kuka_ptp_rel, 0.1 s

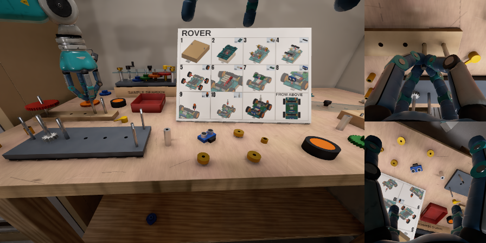R joints 93 17 -48 96 93 -115 8, 354 18 247, 0 0 -100, 0 100 0, 126, tips 0 -73 123, 72 0 123, 0 72 123, -72 0 123. L joints 46 78 -41 100 -94 92 8, 443 438 76, 0 0 -100, 92 -39 0, 3, tips 0 6 122, 8 0 123, 0 -10 123, -8 0 123. Torso joints 407. Base. Head 19 29. Camera 163 30 205, 83 29 -48, 33 -94 0

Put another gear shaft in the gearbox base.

L: PTP_REL {A1 0.40, A2 0.16, A3 0.19, A4 0.10, A5 0.34, A6 0.50, A7 0.11}
L: GRIP(0.0)
